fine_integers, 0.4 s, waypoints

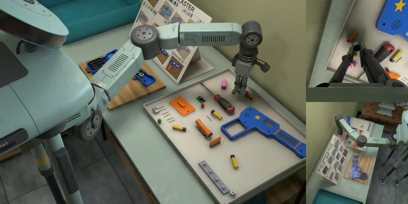R 842 -137 54, 0 0 -100, -93 -37 0, 16. Base. Camera -41 -734 1004, 43 56 -71, 78 -62 -3
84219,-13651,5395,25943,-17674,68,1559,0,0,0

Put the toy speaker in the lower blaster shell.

84091,-13506,7785,25942,-17683,42,702,2,-1,0
